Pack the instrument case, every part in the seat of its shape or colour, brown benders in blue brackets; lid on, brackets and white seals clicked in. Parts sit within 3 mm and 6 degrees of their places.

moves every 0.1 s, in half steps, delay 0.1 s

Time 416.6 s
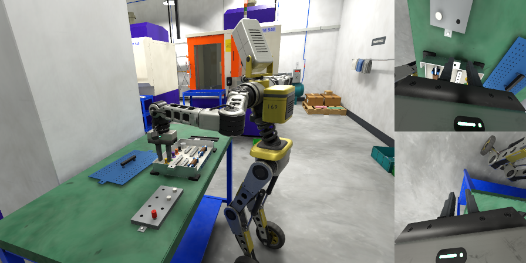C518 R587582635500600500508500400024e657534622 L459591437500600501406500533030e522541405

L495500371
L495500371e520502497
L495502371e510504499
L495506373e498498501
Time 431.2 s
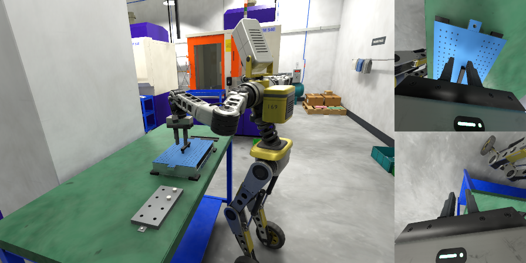C518 R587582635500600500508500400024e657534622 L475583461500600501406500534030e518541407

L485504374e577492486
L485508374e566500491
L484524378e549504497
Re500494500 L486544386e537504498
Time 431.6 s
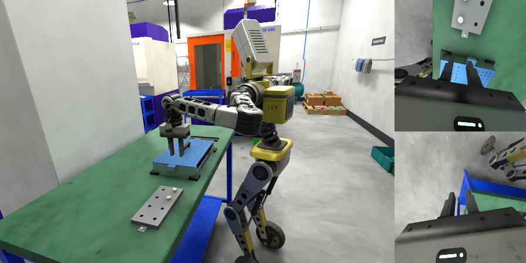C518 R587582635500600500508500400024e657535622 L472584434500600501406500534030e535541403

L488572410e525506500
L493590436e515516500
L495580466
L498558486
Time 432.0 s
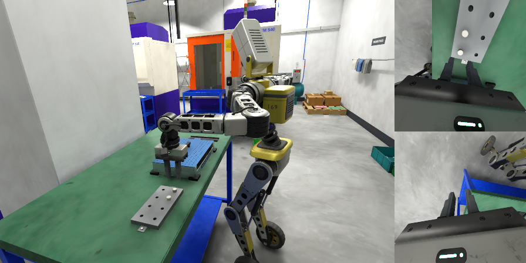C518 R587582635500600500508500400024e657534622 L470600416501600501406500534030e541543403

L499530496
hold
hold
hold
L500512500
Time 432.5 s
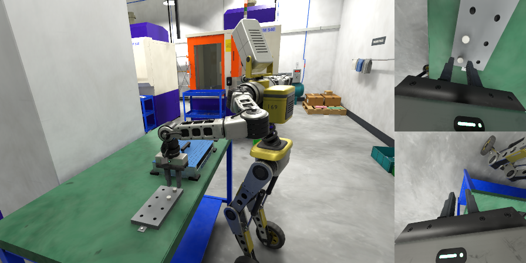C518 R587582635500600500508500400024e657535622 L470606416500600500406500534030e541544403

L498524501
L499526502
L501520502
L500510500
